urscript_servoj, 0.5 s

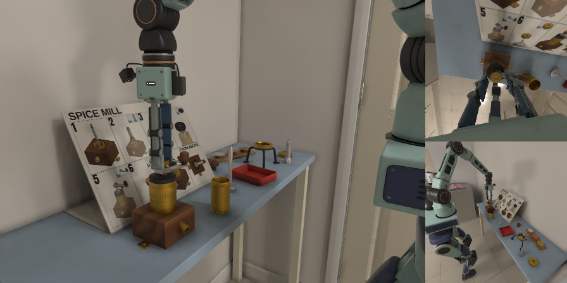R joints -41 35 -24 99 18 50 164, 496 196 182, 0 0 -100, 42 -91 0, 46. Torso joints 392. Base. Camera 72 635 357, 54 -81 -23, -83 -56 1
servoj([-0.7123, 0.6084, -0.4167, 1.7338, 0.3059, 0.8663, 2.8696])
rq_move(170)
set_torso([0.392])
set_base([0.000, 0.000, 0.0000])

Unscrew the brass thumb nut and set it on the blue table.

servoj([-0.7138, 0.6077, -0.4189, 1.7309, 0.3059, 0.8694, 2.8698])
rq_move(218)
set_torso([0.391])
set_base([0.000, 0.000, -0.0001])
